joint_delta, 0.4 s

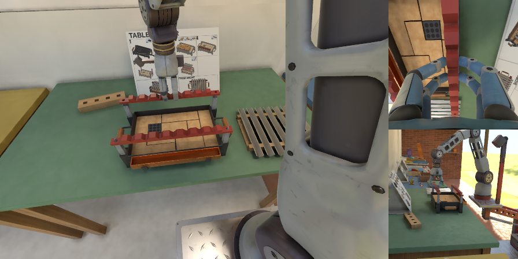R joints -23 20 105 0 54 23, 773 202 163, 0 1 -100, 100 -1 0, 16, tips 18 -17 145, 18 15 145, -18 16 145, -18 -17 145. Torso joints 355. Base. Camera 308 179 503, 65 -9 -76, -14 -99 0

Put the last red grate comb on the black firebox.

R500507507500486500485t500514494i500479490m500481492r500523489 B500500500
